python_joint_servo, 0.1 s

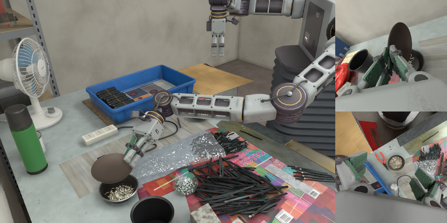R joints 90 14 -75 92 -89 105 -102, 504 63 1012, 0 0 -100, 0 100 0, 112. L joints 54 40 -49 59 -6 -75 -105, 773 620 846, 38 82 -42, 86 -48 -16, 6. Torso joints 254. Camera 511 1291 1416, 16 -85 -50, -99 -15 -6
right.servo_j([1.575, 0.238, -1.302, 1.604, -1.560, 1.840, -1.774])
right.gripper.move(0.112)
left.servo_j([0.937, 0.701, -0.857, 1.026, -0.098, -1.309, -1.833])
left.gripper.move(0.006)
torso.move(0.254)

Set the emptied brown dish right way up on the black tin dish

left.servo_j([0.916, 0.703, -0.790, 1.045, -0.046, -1.313, -1.744])
left.gripper.move(0.000)
